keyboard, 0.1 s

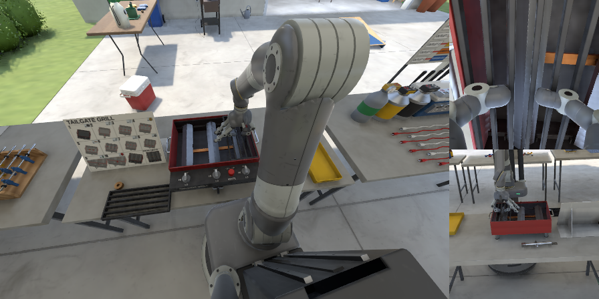R 73 616 527, 2 100 0, -99 2 -13, 28, tips 0 -28 158, 30 125 157, 0 23 159, -30 117 164. Base. Head -15 55. Camera 774, 0 82 57, 100 0 0

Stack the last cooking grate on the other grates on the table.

> x17 thumb 0 3 -1 index 0 -3 3 middle 0 -4 -2 ring 0 -5 4
